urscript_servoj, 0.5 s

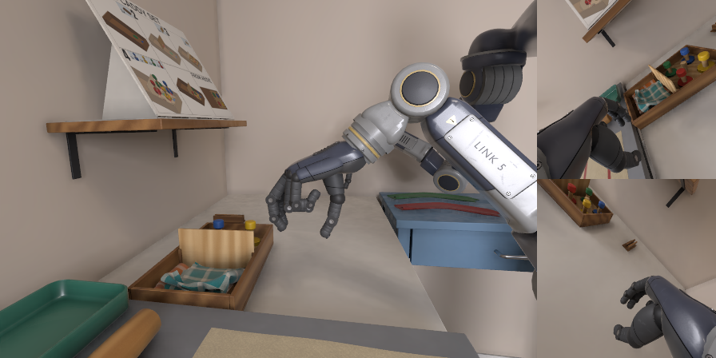R joints 81 35 -50 100 51 -88 -30, 437 -405 903, 0 0 -100, 97 26 0, 35, tips 15 21 125, 24 72 125, 6 72 125, -10 40 66, -21 39 59. L joints 37 23 -39 120 9 -90 12, 492 212 963, 17 1 -98, -98 -2 -17, 50, tips 15 -14 125, 24 -79 125, 6 -79 125, -10 -40 66, -21 -39 60. Torso joints 579. Base. Camera 444 668 1114, 21 -96 -17, -98 -21 -3
servoj([1.4147, 0.6087, -0.8732, 1.7403, 0.8885, -1.5419, -0.5218]) # right
rq_move(161) # right
set_thumb([0.015, 0.021, 0.125]) # right
set_index([0.024, 0.072, 0.125]) # right
set_middle([0.006, 0.072, 0.125]) # right
set_ring([-0.010, 0.040, 0.066]) # right
set_little([-0.021, 0.039, 0.059]) # right
servoj([0.6437, 0.4091, -0.6838, 2.0879, 0.1560, -1.5774, 0.2021]) # left
rq_move(121) # left
set_thumb([0.015, -0.014, 0.125]) # left
set_index([0.024, -0.079, 0.125]) # left
set_middle([0.006, -0.079, 0.125]) # left
set_ring([-0.010, -0.040, 0.066]) # left
set_little([-0.021, -0.039, 0.060]) # left
set_torso([0.579])
set_base([0.000, 0.000, 0.0000])

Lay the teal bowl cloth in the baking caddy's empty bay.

halt
